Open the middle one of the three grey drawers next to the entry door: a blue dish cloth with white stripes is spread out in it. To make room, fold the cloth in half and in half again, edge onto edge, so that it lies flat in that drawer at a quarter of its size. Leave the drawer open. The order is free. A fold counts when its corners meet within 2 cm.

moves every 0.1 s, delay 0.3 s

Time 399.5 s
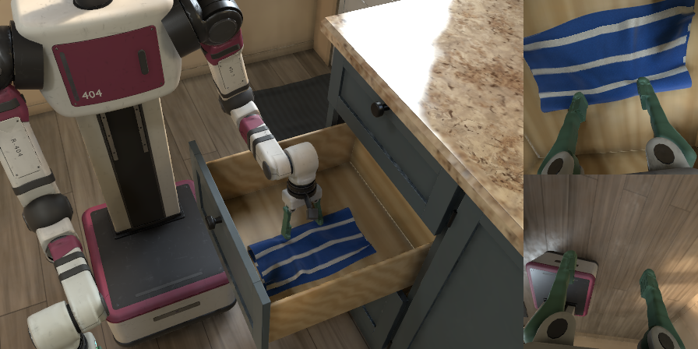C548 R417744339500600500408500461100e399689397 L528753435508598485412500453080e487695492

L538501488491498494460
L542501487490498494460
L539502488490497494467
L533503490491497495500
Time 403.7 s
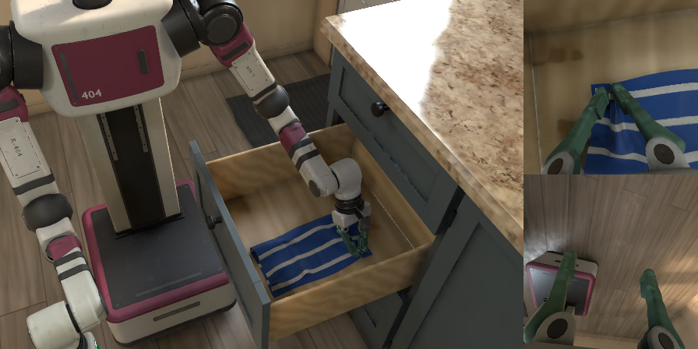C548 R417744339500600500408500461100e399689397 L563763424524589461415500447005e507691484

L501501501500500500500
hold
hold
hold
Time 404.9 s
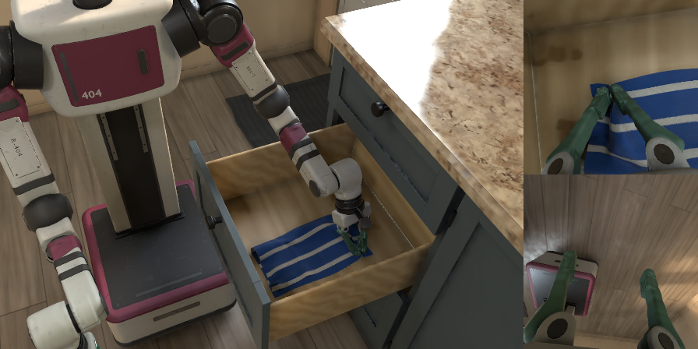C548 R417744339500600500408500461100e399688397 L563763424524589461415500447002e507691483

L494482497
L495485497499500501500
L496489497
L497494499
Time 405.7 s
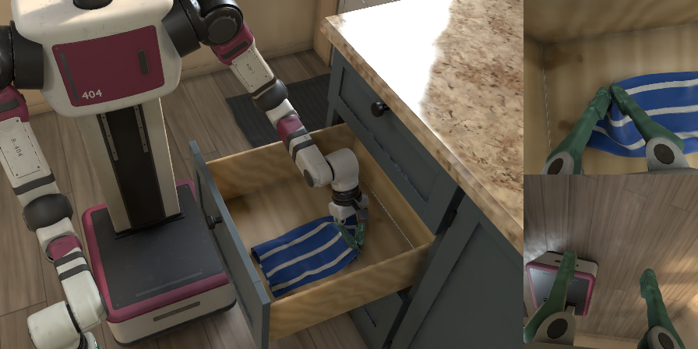C548 R417744339500600500408500461100e399689397 L560753423524589461415500447002e506690489

hold
hold
hold
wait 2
L497493498500501500500
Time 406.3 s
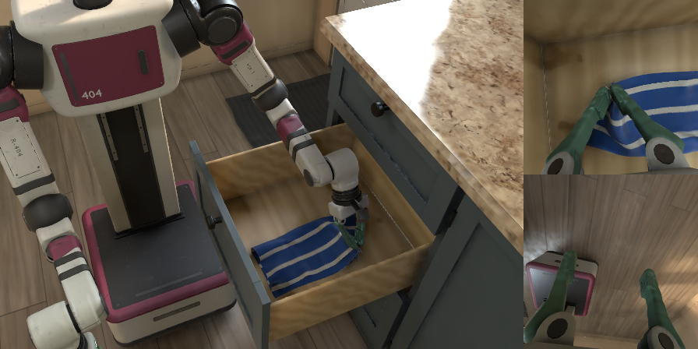C548 R417744339500600500408500461100e399689397 L560753423524589461415500447002e506690489

L493485495501503501500
L488480493501504501500
L484479490501505501500
L480481486501505502500
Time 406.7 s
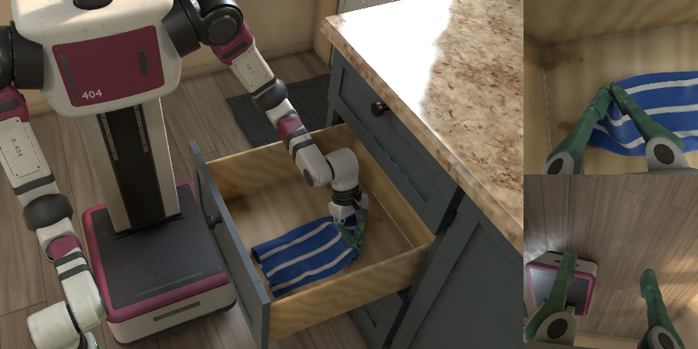C548 R417744339500600500408500461100e399688397 L559751422524589461415500448002e506690489

L477485484500505503500
L475491483500505503500
L474497482500505503500
L474503482500504504500
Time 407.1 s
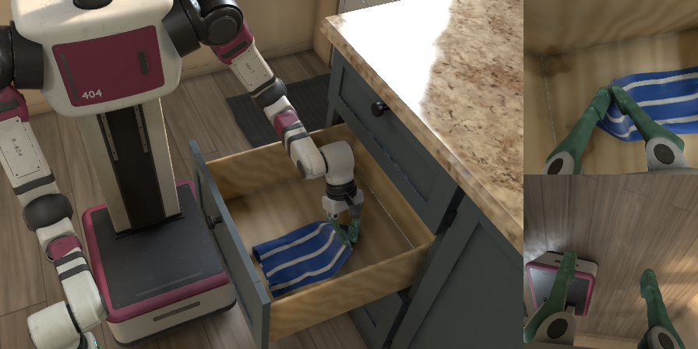C548 R417744339500600500408500461100e399688397 L553743418520590461412499453002e505691489

L476508484500504504500
L482510488501503503500
L488509493501502502500
L494505496
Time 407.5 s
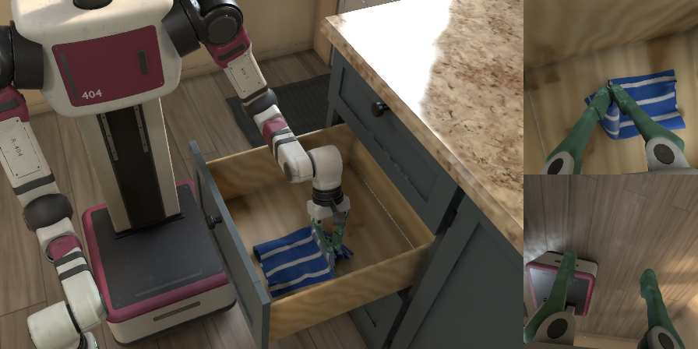C548 R417744339500600500408500461100e399688397 L540742410512591460409494460002e497695482

hold
hold
hold
hold
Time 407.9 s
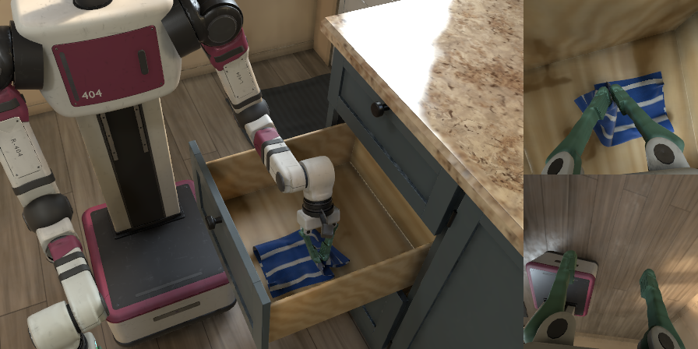C548 R417744339500600500408500461100e399688397 L536745407509591461408493462002e495696479

hold
hold
hold
hold
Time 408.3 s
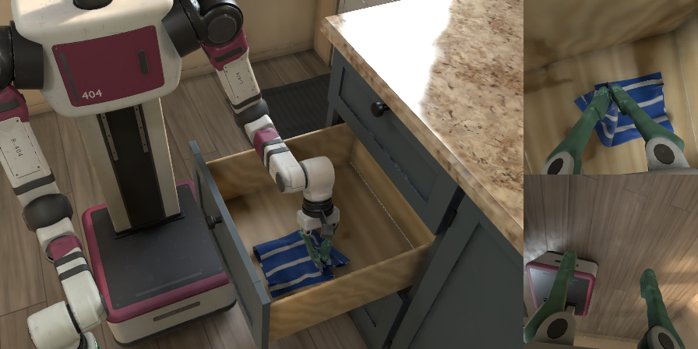C548 R417744339500600500408500461100e399688397 L536745407509591461408493462002e495696479

hold
L494504498500502502500
L488508496500504503500
L485513495500505505500
L482516495501505506500
L482518496501505506500
L483519495501505506500
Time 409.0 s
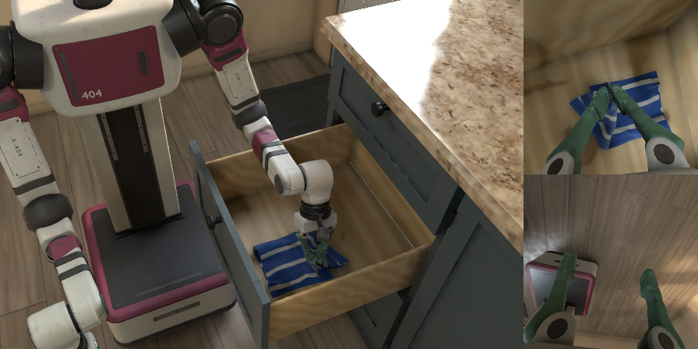C548 R417744339500600500408500461100e399688397 L531749406503592460406489467002e494697477

L485518495501506507500
L487516496501506507500
L492512498501505505500
L495507499501504503500
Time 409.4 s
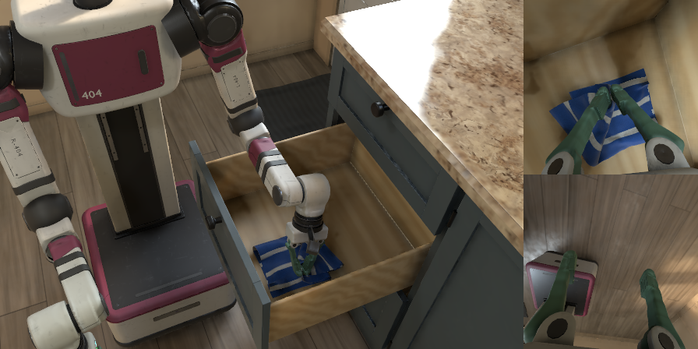C548 R417744339500600500408500461100e399689397 L524757404491592462405480474002e492697473

L498502500500502502500
L499500500
L500500500
hold
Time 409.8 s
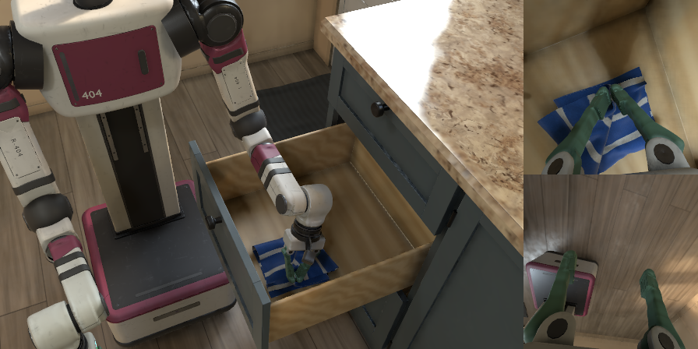C548 R417744339500600500408500461100e399689397 L521760403484592464405475479002e493697471

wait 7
L500500500500500500518
hold
hold
hold
hold
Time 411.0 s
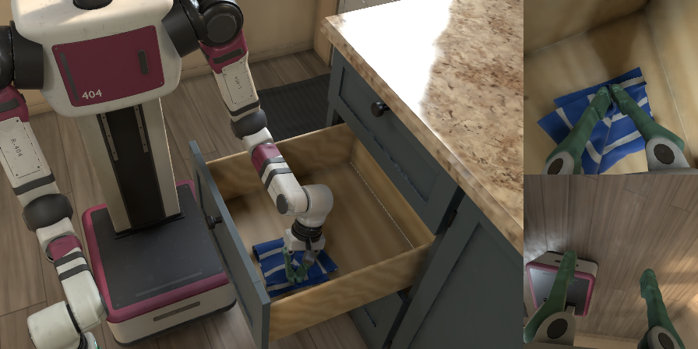C548 R417744339500600500408500461100e399688397 L521760403483592464405475479002e494697471

hold
L500499500
L500493502501503499500
L500486504501506498500
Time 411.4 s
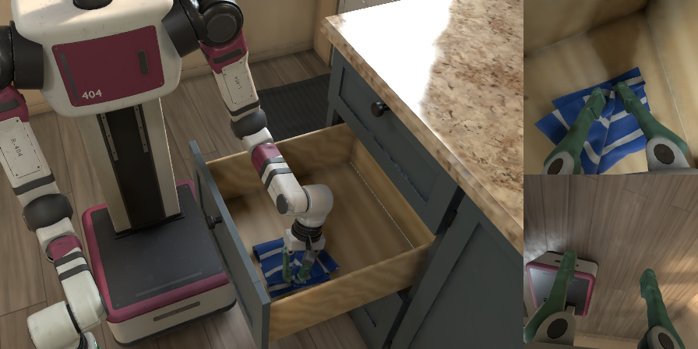C548 R417744339500600500408500461100e399688397 L521760403483592464405475479020e494697471

L501480505501510496500
L502477505501513495500
L504478506501514495500
L506480506501516495497
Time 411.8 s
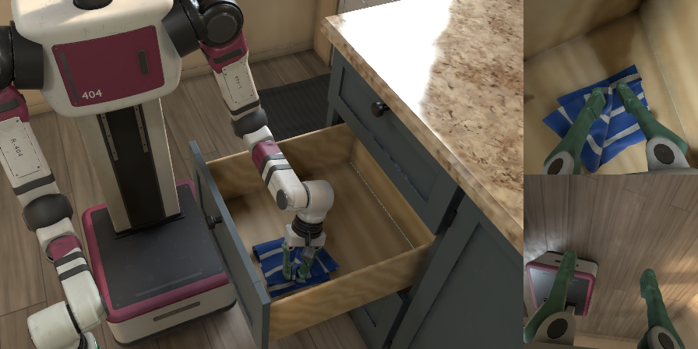C548 R417744339500600500408500461100e399688397 L521755404484593466403478488020e494697472

L507484506502516495500
L508487505502516494500
L509491505502516494500
L511494504502516495500
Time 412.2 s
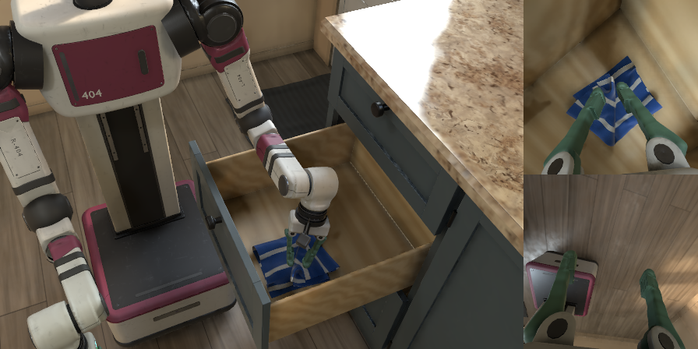C548 R417744339500600500408500461100e399688397 L524746407484595472401487510020e498696474

L512497504502516495500
L512499505502516495500
L512500504502516495500
L513502503502516496500
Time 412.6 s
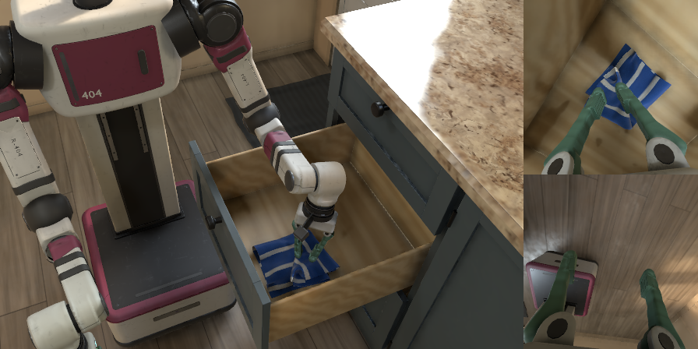C548 R417744339500600500408500461100e399688397 L528743409486597478406494534017e502694472

L514503504503516496500
L514503504503516496500
L512504504502515496500
L511504504502513497500
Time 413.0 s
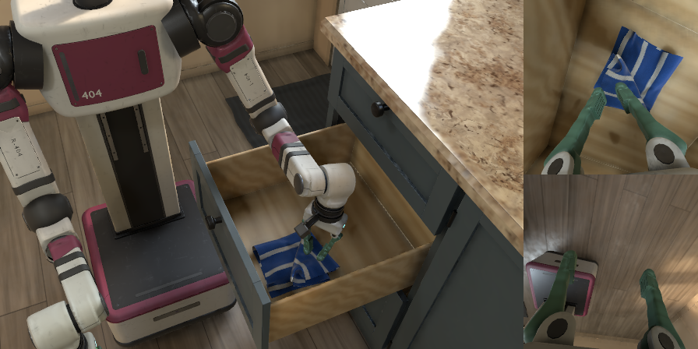C548 R417744339500600500408500461100e399689397 L534744410488598485417499556017e506693470

L509502502502510498500
L506501501501506498500
L503501501500503499500
hold
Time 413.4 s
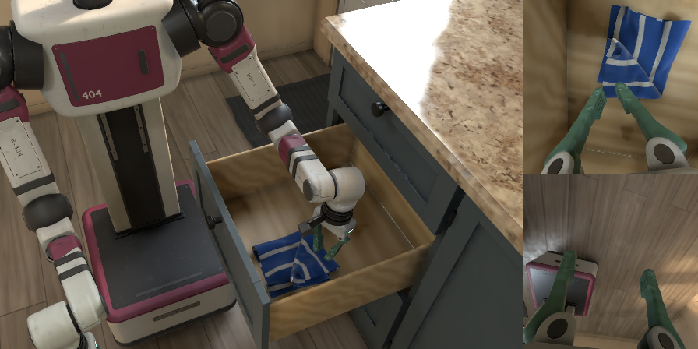C548 R417744339500600500408500461100e399689397 L539745412489599490429500570017e508692468

hold
hold
L502505503502500498509
L505512507505500495500
L508519510507500493500
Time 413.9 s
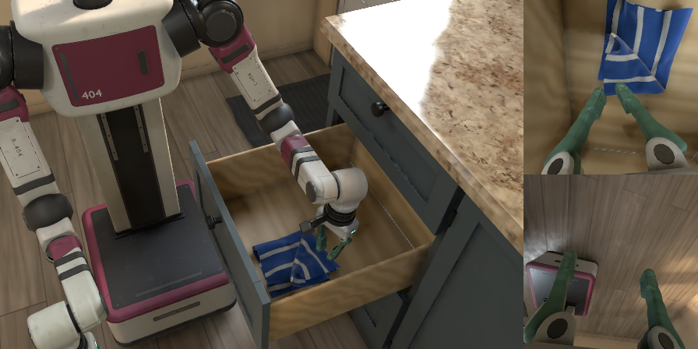C548 R417744339500600500408500461100e399688397 L540746412490599490432500573017e509691468

L510524512508500491500
L509525511509499491500
L507523508508500491500
L505518505506500492500
